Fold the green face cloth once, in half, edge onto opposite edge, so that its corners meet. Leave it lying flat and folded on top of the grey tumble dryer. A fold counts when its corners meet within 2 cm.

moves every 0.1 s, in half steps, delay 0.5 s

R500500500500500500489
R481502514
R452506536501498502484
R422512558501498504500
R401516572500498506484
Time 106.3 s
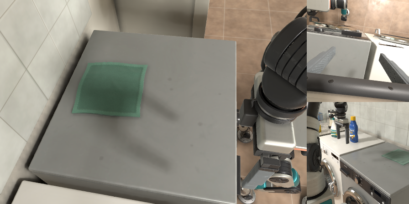C556 R542628303500600500483500401128e608524350

R391516580500498508500
R387518583500496508483
R387518583500496508500
R385520583500496508480
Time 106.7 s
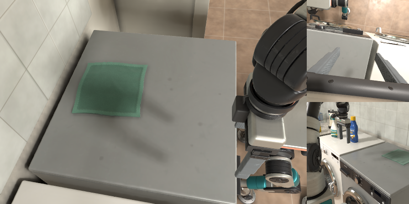C556 R537629306499600500483500401103e607525351

R386520585501496510500
R386522585501496510497
R385524583502496512500
R385526583502496512500
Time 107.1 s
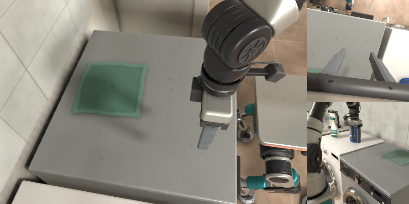C556 R519632319495600500485500401069e598530355

R394526577502496512500
R407524571502496512500
R432518550
R461510529502498506500
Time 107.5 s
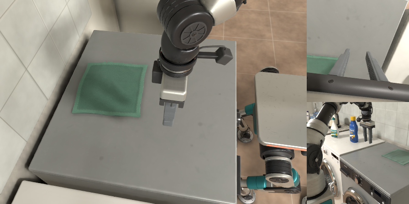C556 R499635334491600501488499401047e588539359

hold
hold
hold
R500504500
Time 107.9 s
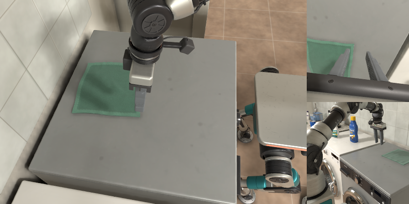C556 R482639347484599501490500400047e578552365

R492526509
R487552519
R482578524
R482588522
R486584517
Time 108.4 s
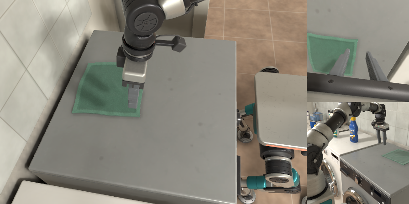C556 R478640349483599502491500400047e575556366

R493572511
R497544505
hold
hold
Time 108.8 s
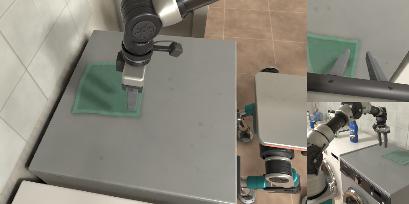C556 R476647352483599502491500400047e573560367

R500502500
R499500498500498500500
hold
R500500500
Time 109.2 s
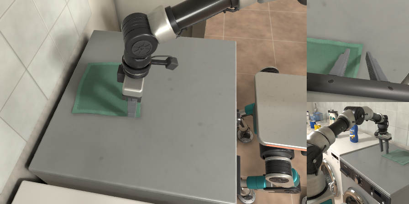C556 R475660354483599502491500400047e571568368

hold
R500508500
R500524500
R502534499
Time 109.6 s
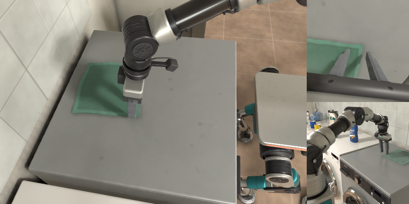C556 R475661354483598502491500400047e571568368

R502534499
R501522502500500500489
R500512508
R502506512500500500486
R503506516
